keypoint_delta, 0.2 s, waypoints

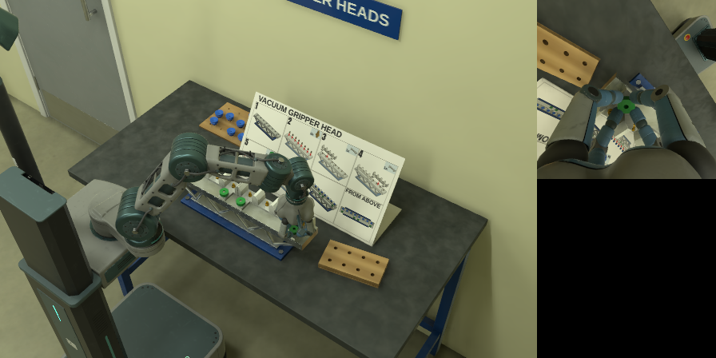R 31 1435 1203, -4 99 13, -79 -11 61, 22, tips 0 -21 157, 20 0 157, 0 21 157, -21 0 156. Base. Camera 1579, -2 71 70, 100 3 0

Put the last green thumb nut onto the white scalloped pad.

R500500500490498508511501492t500499500i499500500m500501500r500500501 B500500500
